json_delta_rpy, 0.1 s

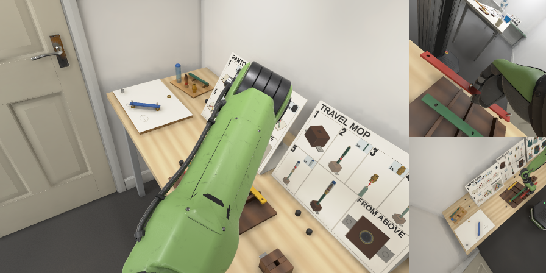R 425 -408 107, 0 0 -100, -21 98 0, 12, tips 16 32 124, 21 60 126, 5 59 125, -13 57 122. Base. Camera -48 -175 755, 69 -34 -64, -45 -90 0

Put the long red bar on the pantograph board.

{"arm": {"position": {"x": 0.1, "y": -0.1, "z": 12.6}, "grip": 0.00}}
